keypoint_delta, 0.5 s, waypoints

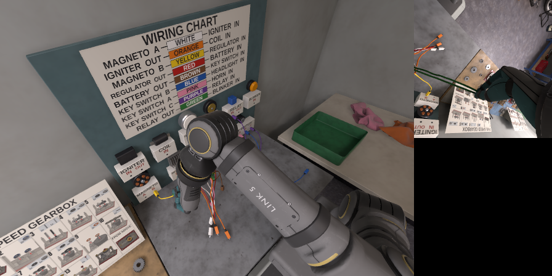R -105 389 227, -62 63 46, 9 64 -76, 0, tips 13 35 105, 14 42 105, 5 38 53. Base. Camera 800, -6 69 72, 100 8 0

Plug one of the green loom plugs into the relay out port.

R482485463499505494497502492t503532483i506471482m500500500 B500499500
